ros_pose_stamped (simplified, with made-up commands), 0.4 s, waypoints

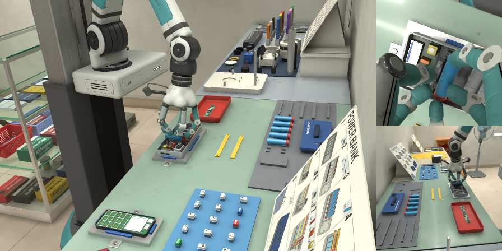R 410 -155 826, -11 -20 -98, 41 88 -22, 31, tips 0 -20 142, 34 -15 147, 10 14 141, -23 25 147, -16 -5 141. Base. Camera 972 -1015 1343, -46 77 -44, 87 48 -7
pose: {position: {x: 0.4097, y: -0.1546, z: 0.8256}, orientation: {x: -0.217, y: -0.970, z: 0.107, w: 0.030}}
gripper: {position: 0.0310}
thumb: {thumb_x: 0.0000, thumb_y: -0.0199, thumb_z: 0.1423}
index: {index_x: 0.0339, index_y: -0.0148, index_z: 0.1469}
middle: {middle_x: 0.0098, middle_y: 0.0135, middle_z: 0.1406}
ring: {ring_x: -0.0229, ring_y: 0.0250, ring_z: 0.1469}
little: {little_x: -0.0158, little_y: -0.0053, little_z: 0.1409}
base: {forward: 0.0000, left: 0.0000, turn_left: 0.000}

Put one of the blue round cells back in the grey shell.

pose: {position: {x: 0.4134, y: -0.1541, z: 0.8149}, orientation: {x: -0.219, y: -0.970, z: 0.101, w: 0.016}}
gripper: {position: 0.0160}
thumb: {thumb_x: 0.0000, thumb_y: -0.0202, thumb_z: 0.1426}
index: {index_x: 0.0182, index_y: -0.0061, index_z: 0.1409}
middle: {middle_x: 0.0098, middle_y: 0.0132, middle_z: 0.1412}
ring: {ring_x: -0.0094, ring_y: 0.0130, ring_z: 0.1400}
little: {little_x: -0.0156, little_y: -0.0054, little_z: 0.1412}
